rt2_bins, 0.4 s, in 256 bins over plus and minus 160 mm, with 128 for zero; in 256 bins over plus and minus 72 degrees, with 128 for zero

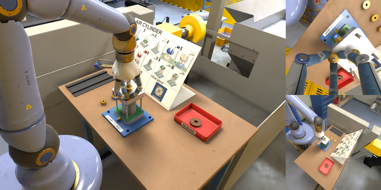R 394 30 163, 0 -1 -100, 99 15 0, 19, tips 0 -18 145, 15 10 145, -15 9 145. Base. Camera 1 -407 646, 57 52 -64, 69 -72 3

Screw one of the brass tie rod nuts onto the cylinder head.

0 128 128 128 128 128 128 213 128 107 139 153 143 146 102 143 147 128 128 128
